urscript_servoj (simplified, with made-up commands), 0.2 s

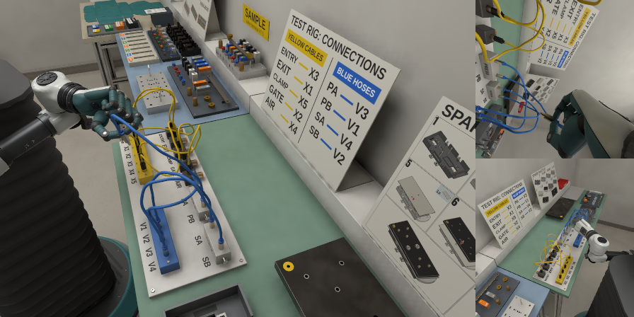R joints -31 8 131 -80 -79 8, 193 -426 1091, -33 -92 -22, 90 -37 23, 0, tips 18 36 106, 19 56 108, 6 44 63, -10 42 56, -22 42 51. Torso joints 446. Base. Camera -41 -965 1480, 56 53 -64, 69 -72 0
servoj([-0.5422, 0.1354, 2.2864, -1.3889, -1.3849, 0.1429])
rq_move(255)
set_thumb([0.018, 0.036, 0.106])
set_index([0.019, 0.056, 0.108])
set_middle([0.006, 0.044, 0.063])
set_ring([-0.010, 0.042, 0.056])
set_little([-0.022, 0.042, 0.051])
set_torso([0.446])
set_base([0.000, 0.000, 0.0000])

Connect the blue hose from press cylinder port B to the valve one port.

servoj([-0.7458, 0.2576, 2.1874, -1.3477, -1.3026, 0.3143])
set_thumb([0.020, 0.057, 0.092])
set_index([0.023, 0.036, 0.093])
set_little([-0.021, 0.042, 0.051])
set_base([0.000, 0.000, -0.0003])
